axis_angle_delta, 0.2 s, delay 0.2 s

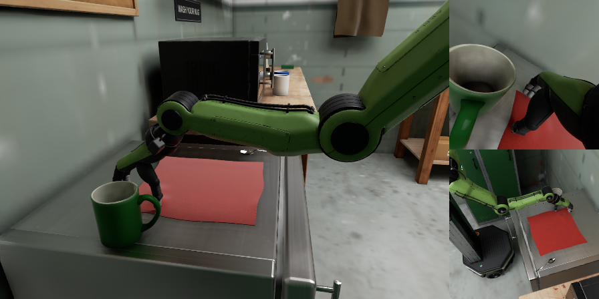R 675 -224 21, 0 0 -100, 99 -17 0, 72, tips 15 3 125, 21 90 125, 4 90 126, -13 91 122. Camera 389 282 354, 18 -91 -37, -98 -19 -2

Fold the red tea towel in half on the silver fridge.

position: 0.0 0.1 -0.5; gripper: 7.2; thumb: 0.0 -0.1 0.0; index: 0.0 0.0 0.0; middle: 0.0 0.0 0.0; ring: 0.0 0.0 0.0
